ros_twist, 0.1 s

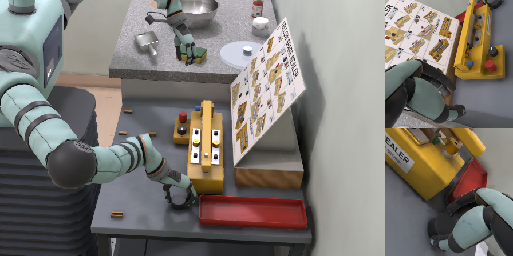R 456 -227 818, 0 0 -100, 100 0 0, 32, tips 13 16 105, 18 61 105, 3 61 105. L 444 234 988, 0 0 -100, -71 71 0, 25, tips 13 -20 104, 18 -58 105, 4 -58 105. Base. Camera 491 -1170 1769, -1 80 -60, 100 4 4

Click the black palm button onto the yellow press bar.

right_twist: {linear: {x: 0.006, y: 0.009, z: 0.099}, angular: {x: 0.00, y: 0.00, z: 0.00}}
right_gripper: {position: 0.017}
right_thumb: {thumb_x: 0.000, thumb_y: 0.000, thumb_z: 0.000}
right_index: {index_x: 0.000, index_y: 0.000, index_z: 0.000}
right_middle: {middle_x: 0.000, middle_y: 0.000, middle_z: 0.000}
left_twist: {linear: {x: 0.000, y: 0.000, z: 0.000}, angular: {x: 0.00, y: 0.00, z: 0.00}}
left_gripper: {position: 0.025}
left_thumb: {thumb_x: 0.000, thumb_y: 0.000, thumb_z: 0.000}
left_index: {index_x: 0.000, index_y: 0.000, index_z: 0.000}
left_middle: {middle_x: 0.000, middle_y: 0.000, middle_z: 0.000}
cmd_vel: {linear: {x: 0.000, y: 0.000}, angular: {z: 0.00}}
